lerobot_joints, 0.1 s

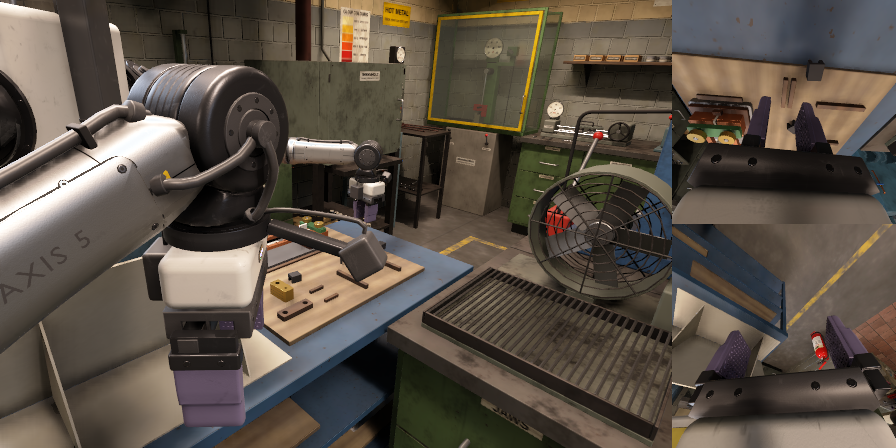R joints 38 72 -25 135 89 -110 54, 347 -357 299, 0 0 -100, 0 -100 0, 94. L joints 47 53 -46 76 65 -91 -130, 555 469 110, -1 0 -100, 60 -80 0, 33. Torso joints 427. Base. Camera 411 -615 510, 5 93 -37, 100 -5 3
{"right_j1.pos": 37.8, "right_j2.pos": 71.7, "right_j3.pos": -24.9, "right_j4.pos": 134.6, "right_j5.pos": 89.4, "right_j6.pos": -110.3, "right_j7.pos": 54.1, "right_grip.pos": 100, "left_j1.pos": 46.7, "left_j2.pos": 52.6, "left_j3.pos": -46.0, "left_j4.pos": 76.2, "left_j5.pos": 64.8, "left_j6.pos": -91.0, "left_j7.pos": -129.6, "left_grip.pos": 35, "t1.pos": 426.9, "forward.pos": 0.0, "left.pos": 0.0, "turn_left.pos": 0.0}

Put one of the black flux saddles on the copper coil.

{"right_j1.pos": 37.7, "right_j2.pos": 71.7, "right_j3.pos": -24.9, "right_j4.pos": 134.6, "right_j5.pos": 89.4, "right_j6.pos": -110.2, "right_j7.pos": 54.1, "right_grip.pos": 100, "left_j1.pos": 49.7, "left_j2.pos": 47.9, "left_j3.pos": -46.5, "left_j4.pos": 69.5, "left_j5.pos": 62.1, "left_j6.pos": -90.8, "left_j7.pos": -126.0, "left_grip.pos": 35, "t1.pos": 426.9, "forward.pos": -0.1, "left.pos": 0.0, "turn_left.pos": 0.0}
